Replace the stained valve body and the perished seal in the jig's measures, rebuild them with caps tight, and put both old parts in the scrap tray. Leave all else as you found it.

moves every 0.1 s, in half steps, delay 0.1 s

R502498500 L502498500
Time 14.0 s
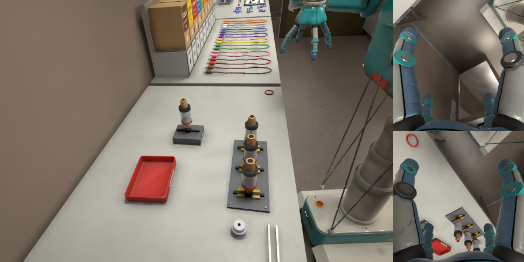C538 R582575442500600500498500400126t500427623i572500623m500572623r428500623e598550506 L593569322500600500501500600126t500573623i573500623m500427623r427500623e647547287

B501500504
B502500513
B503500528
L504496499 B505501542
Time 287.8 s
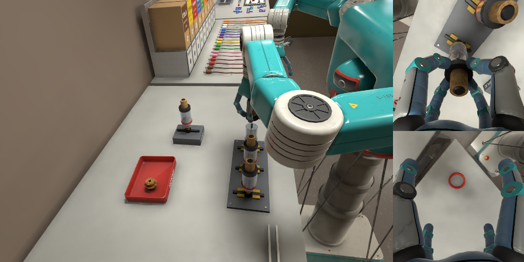C538 R569615483500600500480500402126t500427623i572500623m500572623r428500623e605558546 L531600393501600500458500409031t500523622i522500622m500478622r477500622e535557322

L477482478500536500500
L474490475500538500500
L472494475500538502500
L471494477500540502500
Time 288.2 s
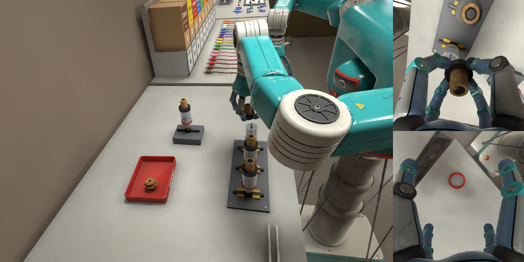C538 R569615483500600500480500402126t500427623i572500623m500572623r428500623e605558546 L526597389501600500436500423031t500523622i522500622m500478622r477500622e536556318

L471494477500540500500
L471496477500538500500
L471496477500538500500
L471496477500538500500
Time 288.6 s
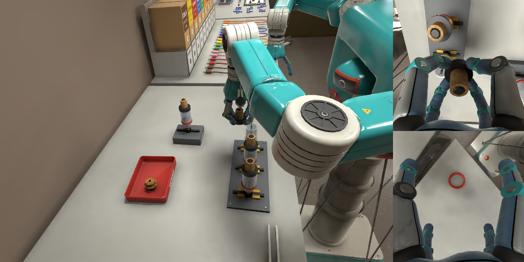C538 R569615483500600500480500402126t500427623i572500623m500572623r428500623e605558546 L519597384500600500417500444031t500523622i522500622m500478622r477500622e536557315

L471496479500540500500
L471496477500540502500
L470494475500538502500
L470494475500538500500
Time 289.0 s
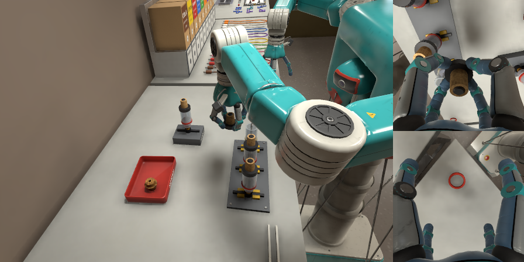C538 R569615483500600500480500402126t500427623i572500623m500572623r428500623e605558546 L512597379500600500404500471031t500523622i522500622m500478622r477500622e537557312

L471496477500540500500
L471498479500540500500
L471498479500538500500
L471498477500538502500
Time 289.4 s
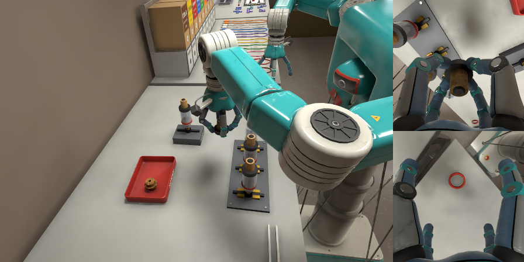C538 R569615483500600500480500402126t500427623i572500623m500572623r428500623e605558546 L506597374500600500400500500031t500523622i522500622m500478622r477500622e538557311

L471498477500540502500
L472500475500540500500
L474506475500538500500
L475514478500538500500
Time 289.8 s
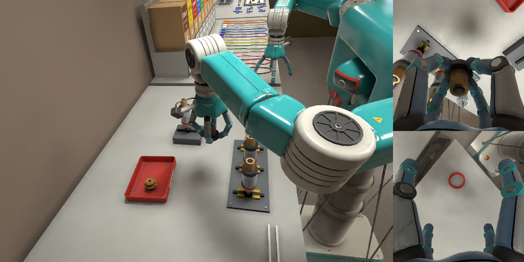C538 R569615483500600500480500402126t500427623i572500623m500572623r428500623e605558546 L499598369500600500404500529031t500523622i522500622m500478622r477500622e538558310

L479520480500540500500
L484526485500540500500
L489530490500538502500
L495532495500538502500
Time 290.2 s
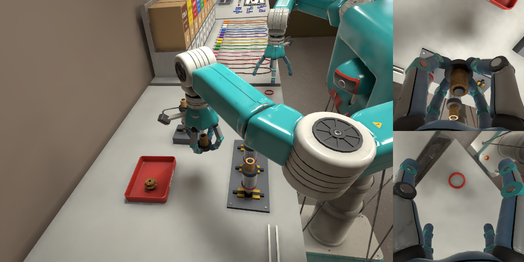C538 R569615483500600500480500402126t500427623i572500623m500572623r428500623e605558546 L495603365500600500416500555031t500523622i522500622m500478622r477500622e538561309

L498534498500540500500
L500534500500540500500
L500534502500536500500
L502532500502530500500
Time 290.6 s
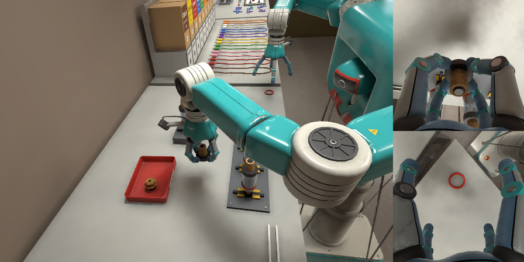C538 R569615483500600500480500402126t500427623i572500623m500572623r428500623e605558546 L494612365500600499436500577031t500523622i522500622m500478622r477500622e538565309

L504532499502522500500
L504534499500512500500
L504534499
L502534500
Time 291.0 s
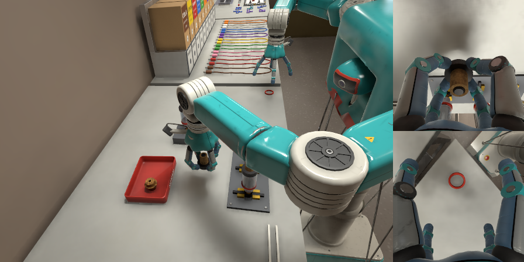C538 R569615483500600500480500402126t500427623i572500623m500572623r428500623e605558546 L494620365500600500447500585031t500523622i522500622m500478622r477500622e539568308

L502534502t500469478i459500468m500542466r541500466
L500530502
L500526500
L502520500
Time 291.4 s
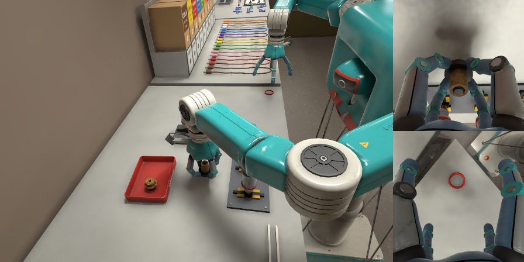C538 R569615483500600500480500402126t500427623i572500623m500572623r428500623e605558546 L494627365500600500447500585031t500522621i522500622m500478622r477500621e539572309

L502516500
L502512500
L502508498
hold
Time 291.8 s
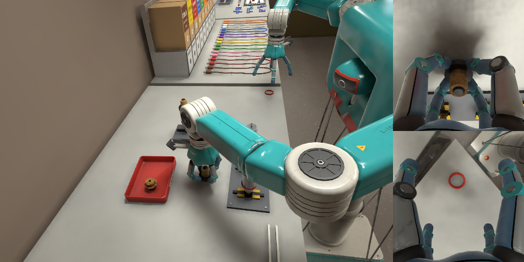C538 R569615483500600500480500402126t500427623i572500623m500572623r428500623e605558546 L494632365500600500447500585031t500522621i522500622m500478622r477500621e539574309

hold
hold
L502498500
L500504500
L502508500
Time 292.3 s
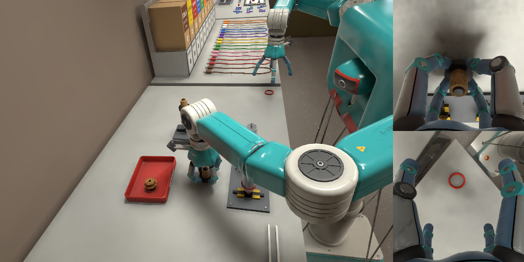C538 R569615483500600500480500402126t500427623i572500623m500572623r428500623e605558546 L494632365500600500447500585031t500522621i522500622m500478622r477500621e539574309

L502508498
L500508498
L498510498
L500508500
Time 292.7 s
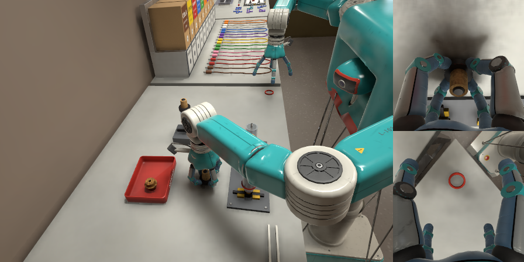C538 R569615483500600500480500402126t500427623i572500623m500572623r428500623e605558546 L494635365500600500447500585031t500522621i522500622m500478622r477500621e539576309

L502504500
hold
hold
Lt500483491i476500488m500525487r525500487
Lt500499500i499500500m500501500r501500500
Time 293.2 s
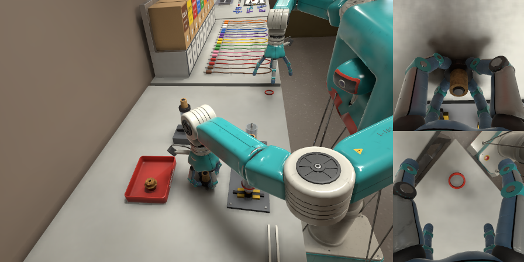C538 R569615483500600500480500402126t500427623i572500623m500572623r428500623e605558546 L494636365500600500447500585031t500522621i522500622m500478622r477500622e539576309

Lt500501500i501500500m500499500r499500500
Lt500502500i502500500m500498500r498500500
Lt500502500i503500500m500497500r498500500
L500500498t500507500i508500500m500490500r492500500
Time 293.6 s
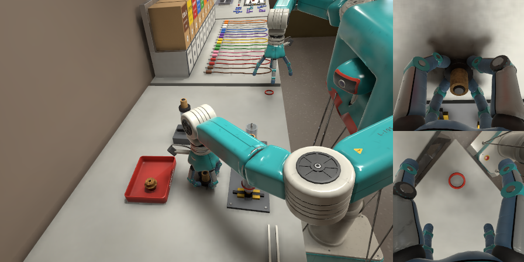C538 R570615483500600500480500402126t500427623i572500623m500572623r428500623e605558546 L494636365500600500447500585037t500526622i525500622m500476622r475500622e539576309

Lt500509501i511500501m500488501r490500501
Lt500507501i511500501m500488501r489500501
L502500498t500504501i510500501m500490501r491500501
Lt500502501i508500501m500492501r492500501
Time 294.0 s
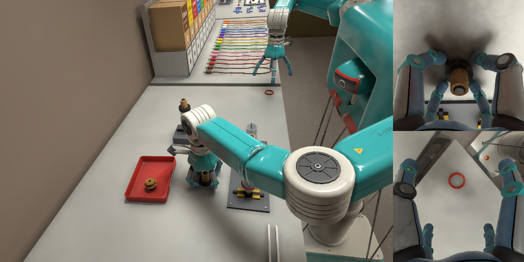C538 R570615483500600500480500402126t500427623i572500623m500572623r428500623e605558546 L494636365500600500447500585055t500534623i534500623m500466622r466500622e539576309

Lt500502501
Lt500501500i501500501m500499501r498500501
Lt500494499i492500499m500508499r508500499
Lt500487496i481500495m500518495r518500495
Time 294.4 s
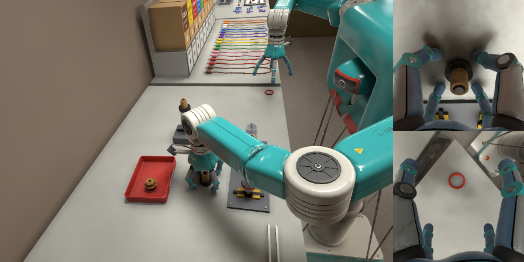C538 R570615483500600500480500402126t500427623i572500623m500572623r428500623e605558546 L494636365500600500447500585058t500534623i537500623m500463623r463500623e539576309

Lt500482494i473500491m500527491r527500491
L502494500t500506501i504500501m500496501r496500501
L502482500t500513503i512500504r488500504
L500470500t500514503i513500504m500487504r487500504
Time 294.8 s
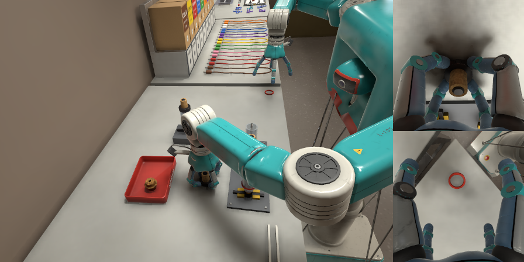C538 R569615483500600500480500402126t500427623i572500623m500572623r428500623e605558546 L494635365500600500447500585048t500532622i530500622m500470622r470500622e539576309

L500460498t500504501i506500501m500494501r494500501
L502448500t500499500i501500500m500499500r499500500
L502438502
L500428502
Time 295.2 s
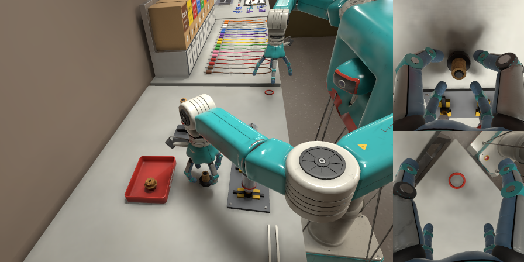C538 R569615483500600500480500402126t500427623i572500623m500572623r428500623e605558546 L494626365500600500447500585057t500535623i536500624m500465623r465500623e539571308

L498414502
L500408502
L506408503
L517416509
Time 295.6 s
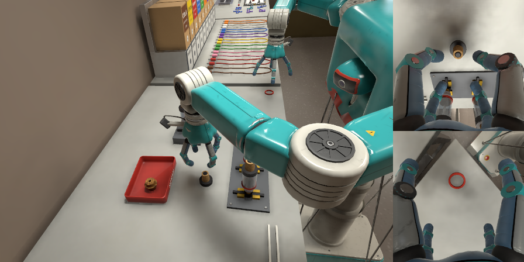C538 R569615483500600500480500402126t500427623i572500623m500572623r428500623e605558546 L493607366500600500447500585057t500535623i535500624m500465623r465500623e538562309

L533428520
L549450532
L562474545
L571492552
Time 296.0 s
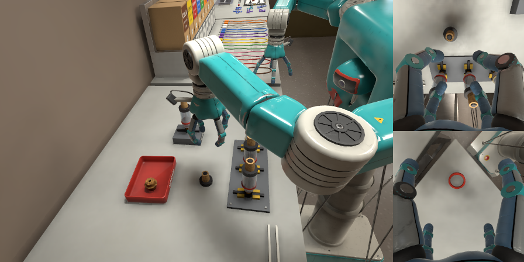C538 R569615483500600500480500402126t500427623i572500623m500572623r428500623e605558546 L503597372500600500447500585057t500535623i535500624m500465623r465500623e538557310

L574498555
L574498555
L574498553
L573500550
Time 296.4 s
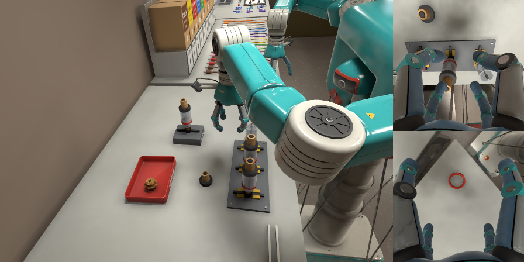C538 R569615483500600500480500402126t500427623i572500623m500572623r428500623e605558546 L519597384499600500447500585057t500535623i535500624m500465623r465500623e536557315

L569504550
L558516544
L542530531
L524540516
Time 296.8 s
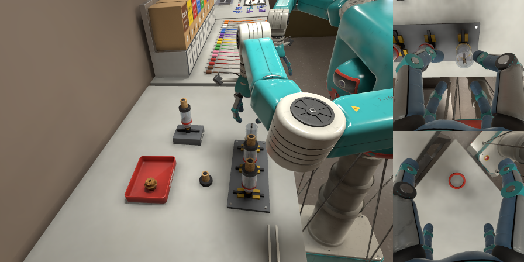C538 R570615483500600500480500402126t500427623i572500623m500572623r428500623e605558546 L531601393500600500447500585057t500535623i535500624m500465623r465500623e535559322

L511542506
L504536501
L504526501
L504516501
